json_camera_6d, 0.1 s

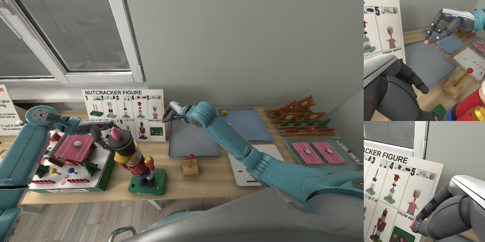R -78 -10 555, -61 50 61, -13 -83 55, 0, tips 15 39 125, 16 56 126, 6 44 66. L -243 85 457, 66 75 3, -48 45 -75, 23, tips 15 -19 125, 15 -71 125, 6 -43 75. Base. Head -16 48. Camera 623, 0 -67 -74
{"right": {"position": [-0.078, -0.010, 0.555], "rotation": [-0.781, -0.257, -0.569, -0.128, -0.826, 0.549], "gripper": 0.000, "thumb": [0.015, 0.039, 0.125], "index": [0.016, 0.056, 0.126], "middle": [0.006, 0.044, 0.066]}, "left": {"position": [-0.243, 0.085, 0.457], "rotation": [0.576, -0.484, -0.658, -0.481, 0.450, -0.753], "gripper": 0.023, "thumb": [0.015, -0.019, 0.125], "index": [0.015, -0.071, 0.125], "middle": [0.006, -0.043, 0.075]}, "base": [0.000, 0.000, 0.000], "head": [-0.279, 0.839]}

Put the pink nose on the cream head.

{"right": {"position": [-0.083, -0.018, 0.507], "rotation": [-0.646, -0.291, -0.706, -0.160, -0.852, 0.498], "gripper": 0.000, "thumb": [0.015, 0.046, 0.123], "index": [0.017, 0.049, 0.124], "middle": [0.006, 0.044, 0.066]}, "left": {"position": [-0.223, 0.062, 0.469], "rotation": [0.509, -0.669, -0.541, -0.457, 0.322, -0.829], "gripper": 0.016, "thumb": [0.015, -0.024, 0.124], "index": [0.015, -0.067, 0.125], "middle": [0.006, -0.043, 0.075]}, "base": [0.000, 0.000, 0.000], "head": [-0.278, 0.839]}
